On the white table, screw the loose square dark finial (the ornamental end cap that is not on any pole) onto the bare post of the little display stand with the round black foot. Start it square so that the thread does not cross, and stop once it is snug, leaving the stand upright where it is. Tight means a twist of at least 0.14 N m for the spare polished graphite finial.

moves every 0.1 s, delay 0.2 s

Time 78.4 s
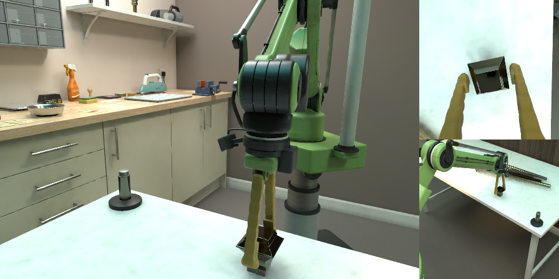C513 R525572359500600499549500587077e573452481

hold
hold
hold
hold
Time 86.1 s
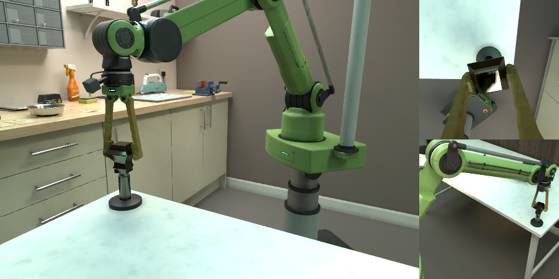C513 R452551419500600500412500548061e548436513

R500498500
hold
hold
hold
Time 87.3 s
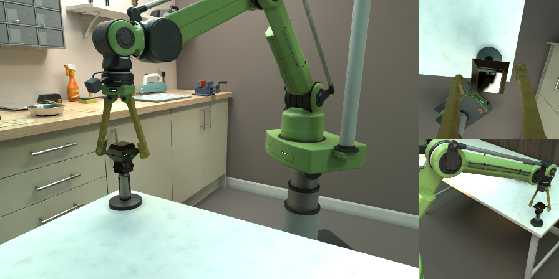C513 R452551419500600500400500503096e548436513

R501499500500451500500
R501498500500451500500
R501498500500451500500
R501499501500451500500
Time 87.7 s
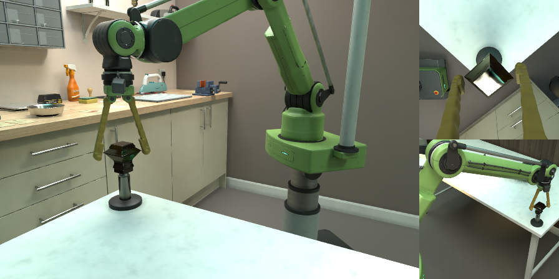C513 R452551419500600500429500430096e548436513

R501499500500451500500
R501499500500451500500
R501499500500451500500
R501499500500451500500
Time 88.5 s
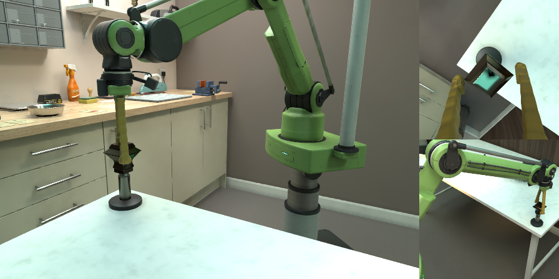C513 R452551419500600500560500420096e548436513

R501499500500451500500
R501499500500451500500
R501499500500451500500
R501499500500451500500
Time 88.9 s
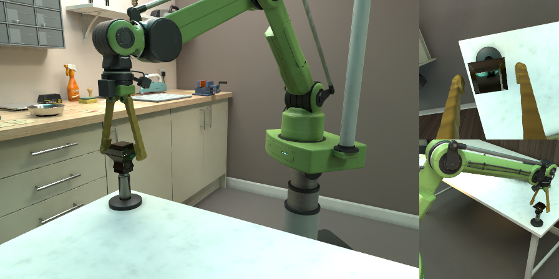C513 R452551419500600500598500479096e548436513

R501499500500451500500
R501498501500451501500
R501498500500451501460
R501498500500454500460
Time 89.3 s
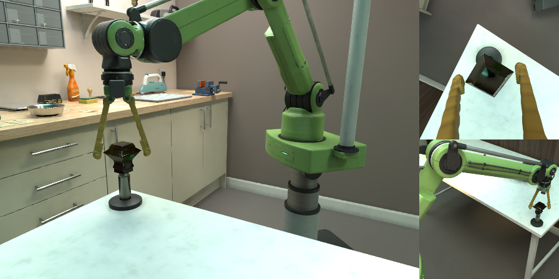C513 R452551419500600500587500549096e548436513

R500499500500457500460
R500499501500470500500
hold
R501499500
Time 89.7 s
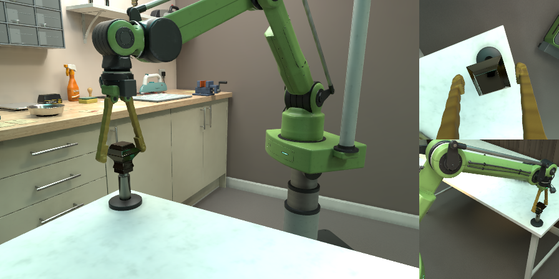C513 R452551419500600500553500585096e548436513

R501499500500500500500
R501499500500500500460
R501499500500500500462
hold
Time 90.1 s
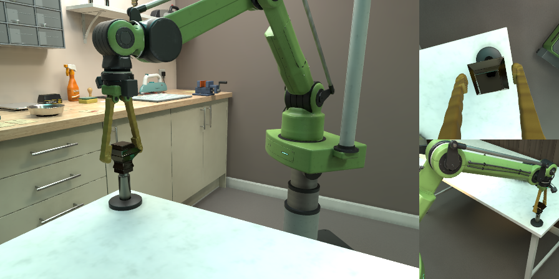C513 R452551419500600500551500586075e548436513

hold
hold
hold
hold
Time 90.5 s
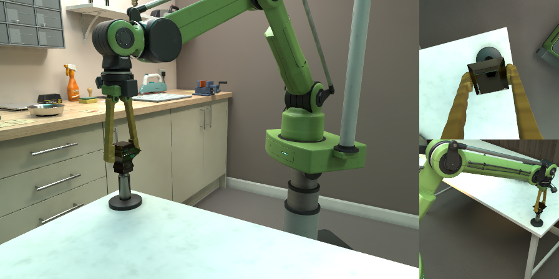C513 R452551419500600500551500586062e548436513

hold
hold
R501499500500516500500
R501499500500534500500
R501500500500544500500
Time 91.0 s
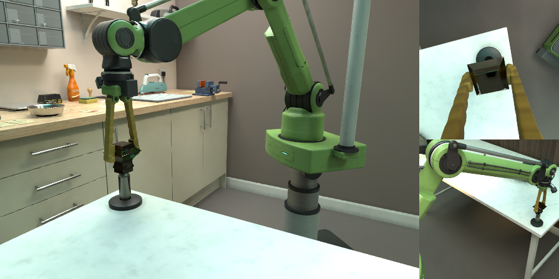C513 R452551419500600500553500585061e548436513

R501500500500547500500
R501501500500548500500
R501501500500549500500
R501501500500549500500
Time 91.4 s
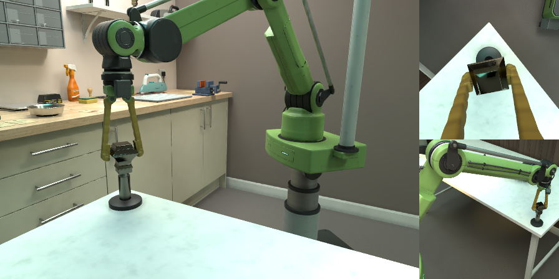C513 R452551419500600500593500536061e548436513

R501502500500549500500
R501502500500549500500
R501502500500549500500
R501503500500549500500
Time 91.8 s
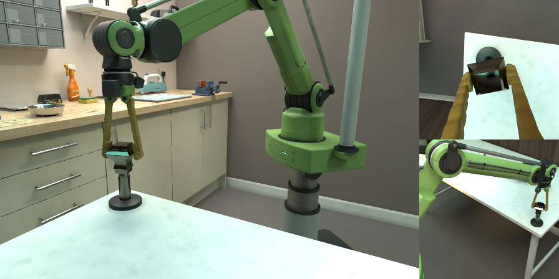C513 R452551419500600500591500458061e548436513

R501503500500549500500
R501503499500549500500
R501504499500550500500
R501504499500549500500
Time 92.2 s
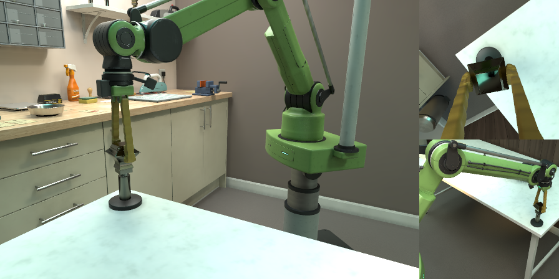C513 R452552419500600500548500412061e548436513

R501504499500549500500
R501504500500549500500
R501504500500549500500
R501504500500549500500
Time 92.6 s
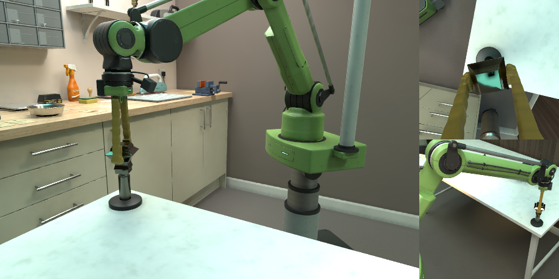C513 R452552419500600500478500402061e548436513

R501504500500549500500
R501504500500549500500
R501504500500549500500
R501504500500549500500
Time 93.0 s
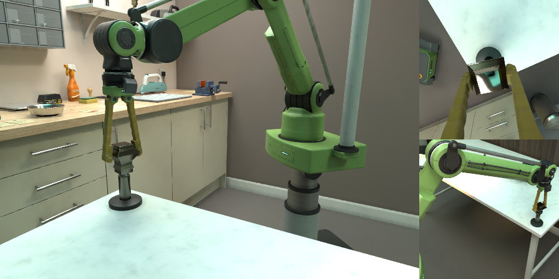C513 R452552419500600500414500448061e548436513

R501504500500549500500
R501504500500549500500
R501504500500546500500
R501504500500540500530
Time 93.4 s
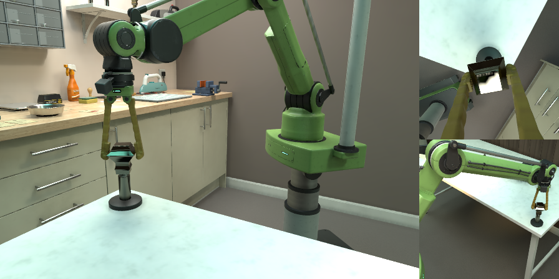C513 R452552419500600500401500517061e548436513

R501501500500524500500
R501499500500509500534
hold
R501497500
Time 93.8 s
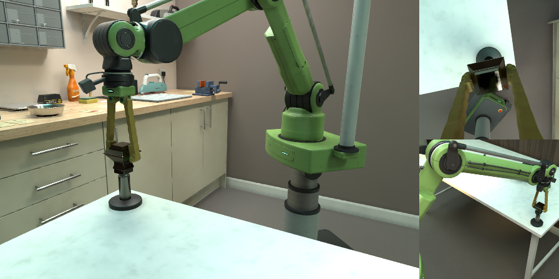C513 R452552419500600500415500552067e548437513

hold
hold
hold
R501499500500497500500
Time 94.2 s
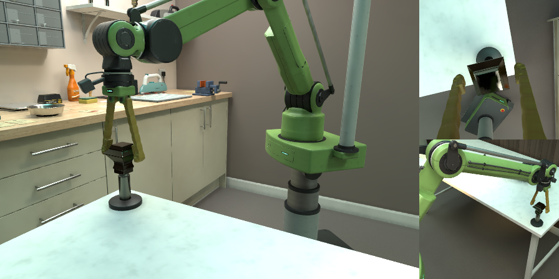C513 R452552419500600500415500553096e548436513

R501499501500484500500
R501499501500468500500
R501499500500457500500
R501499500500453500500
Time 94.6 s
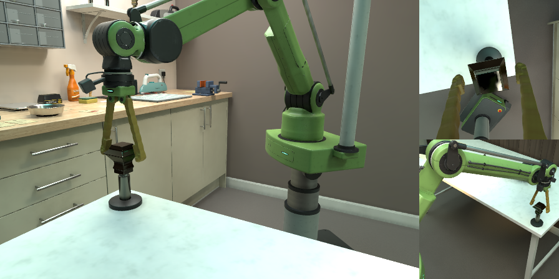C513 R452552419500600500408500538096e548436513

R501499500500451500500
R501498500500451500500
R501498500500451500500
R501499500500451500500
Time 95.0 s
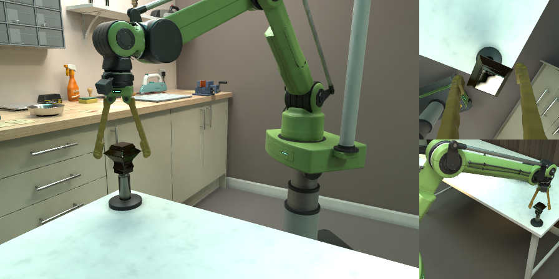C513 R452552419500600500407500462096e548436513

R501499500500451500500
R501499500500451500500
R501499501500451500500
R501499501500451500500
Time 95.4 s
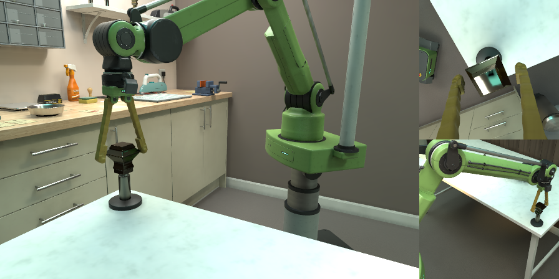C513 R452552419500600500455500411096e548436513

R501499500500451500500
R501498500500451500500
R501498500500451500500
R501499500500451500500
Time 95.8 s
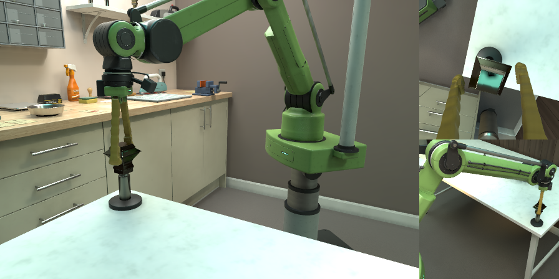C513 R452552419500600500525500403096e548436513

R501499500500451500500
R501499500500451500500
R501499500500451500500
R501499500500451500500
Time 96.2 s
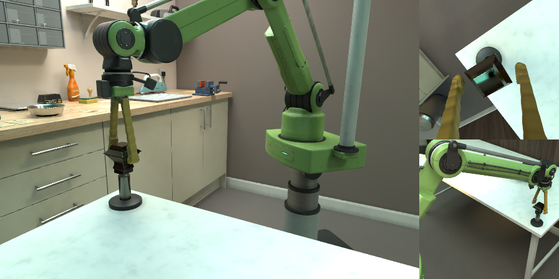C513 R452552419500600500577500437096e548436513

R501499500500451500500
R501498500500451500500
R501498500500451501500
R501499500500451501500
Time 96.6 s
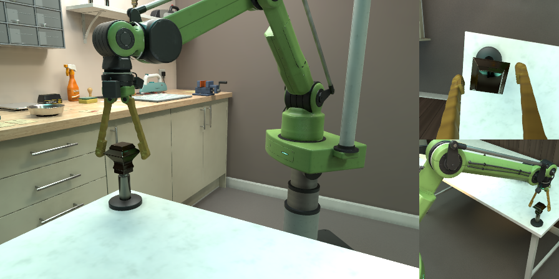C513 R452552419500600500600500503096e548436513

R501499500500452500460
R500499500500454500460
R500498501500460500460
R501498501500476500500
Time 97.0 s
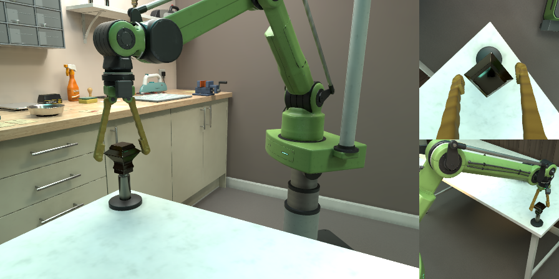C513 R452552418500600500574500568096e548436513

R501499500500491500460
R501499500500498500465
R501499500500500500472
R501499500
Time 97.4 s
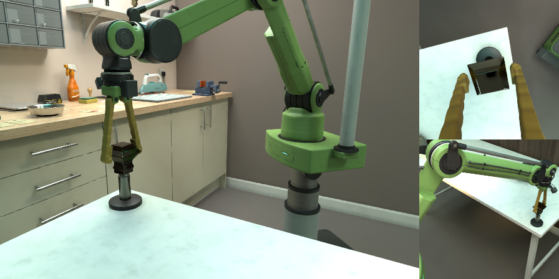C513 R452552419500600500550500587070e548436513

hold
hold
hold
hold
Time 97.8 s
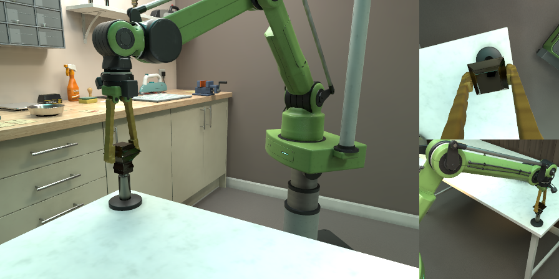C513 R452552419500600500550500586061e548436513

R501499500500517500500
R501500500500534500500
R501500500500544500500
R501501500500547500500
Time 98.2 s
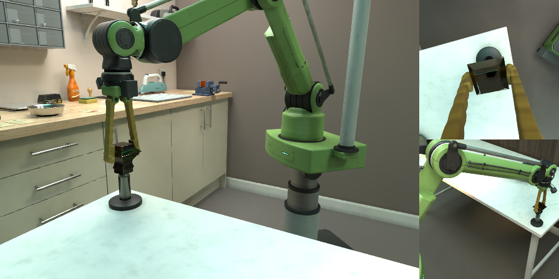C513 R452552419500600500569500572061e548436513

R501501500500549500500
R501501500500549500500
R501502500500549500500
R501502500500549500500
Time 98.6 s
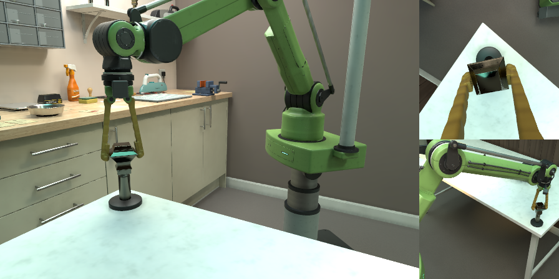C513 R452552419500600500598500519061e548436513

R501502500500550500500
R501503500500550500500
R501503500500549500500
R501503500500549500500
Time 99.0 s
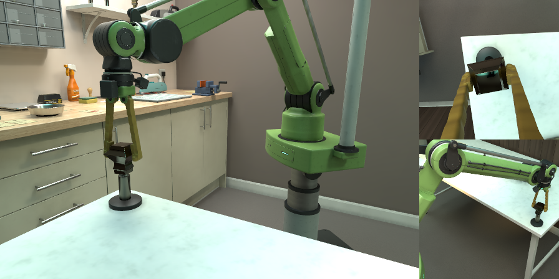C513 R452552419500600500586500450061e548436513

R501504499500549500500
R501504499500550500500
R501504499500550500500
R501504499500549500500
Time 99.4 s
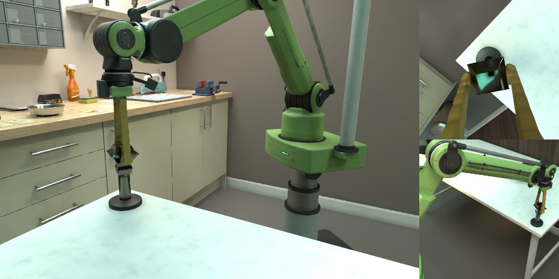C513 R452552419500600500523500403061e548436513

R501505499500549500500
R501505500500549500500
R501505500500549500500
R501505500500550500500
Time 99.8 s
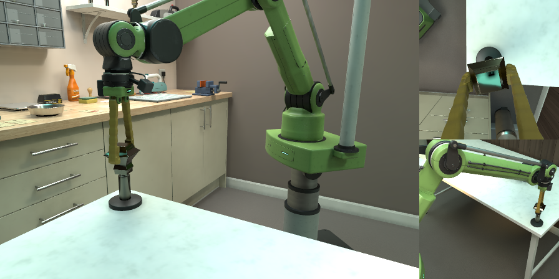C513 R452552419500600500453500411061e548437513

R501505500500550500500
R501505500500549500500
R501505500500549500500
R501505500500549500500
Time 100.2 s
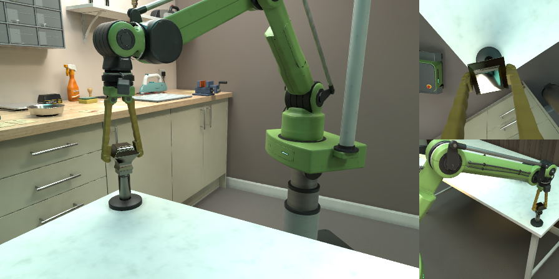C513 R452552419500600500407500464061e548437513

R501505500500549500500
R501505500500546500500
R501504500500540500530
R501502500500525500500
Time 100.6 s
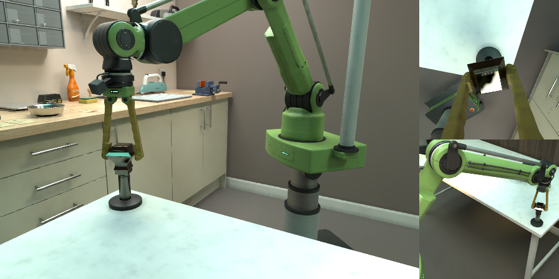C513 R452552419500600500403500525061e548437513

R501500500500510500534
R501499500
R501497500
hold
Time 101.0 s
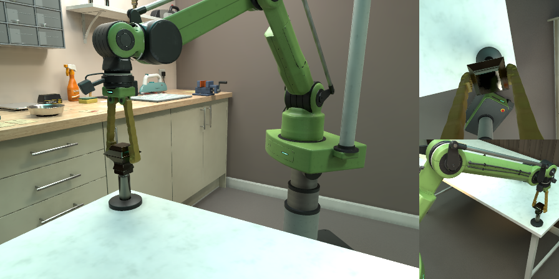C513 R452552419500600500415500553071e548437513

hold
hold
R501499500500497500500
R501499500500483500500
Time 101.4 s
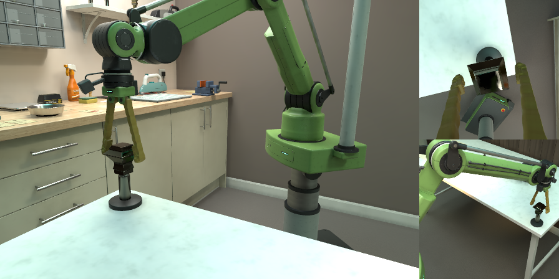C513 R452552419500600500415500553095e548437513

R501499500500468500500
R501499500500458500500
R501499500500453500500
R501499501499451500500
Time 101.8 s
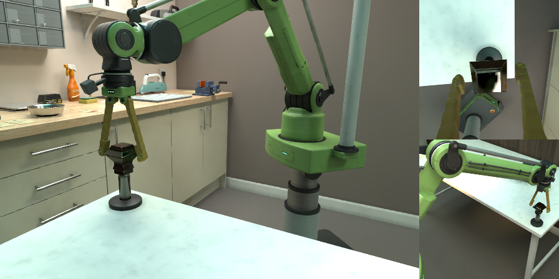C513 R452552418500600500403500524095e548437513

R501499501499451500500
R501498500500451500500
R501499499500451500500
R501499500500451500500
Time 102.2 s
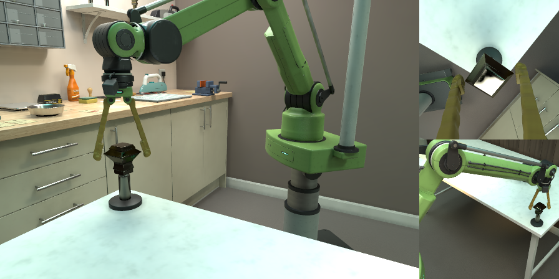C513 R452552419500600499411500455095e548437513

R501499501500451500500
R501499500500451501500
R501499500500451500500
R501498500500451500500
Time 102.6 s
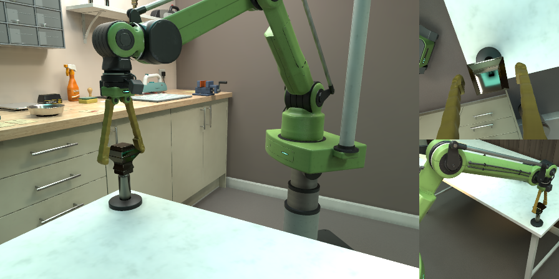C513 R452552419500600500471500404095e548437513

R500499500500451500500
R501498500500451500500
R501499500500451500500
R501499500500451500500
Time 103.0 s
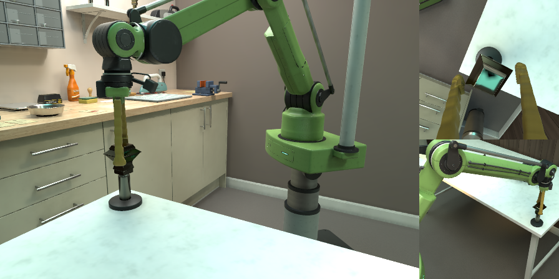C513 R452552419500600500541500409095e548437513

R501499501500451500500
R501499500500451500500
R501498500500451500500
R501498500500451500500
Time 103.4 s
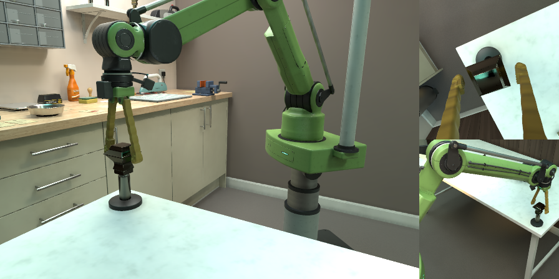C513 R452552419500600500591500459095e548437513

R501499500500451500500
R501499500500451501500
R501499500500451501500
R501498501500451500460
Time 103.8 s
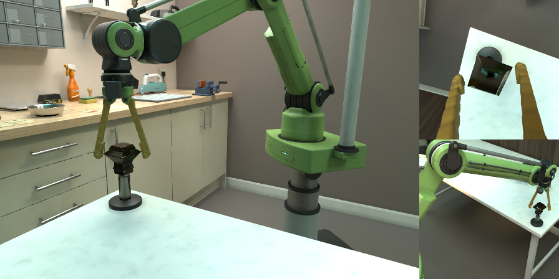C513 R452552418500600500598500520095e548437513

R501499500500454500460
R501499500500460500460
R501499500500476500500
R500499500500491500460
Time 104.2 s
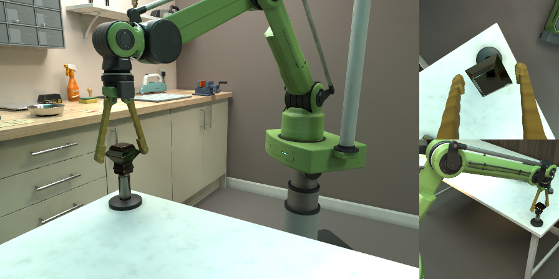C513 R452552418500600500563500578092e548437513

hold
R501498501500500500475
R501499500
hold
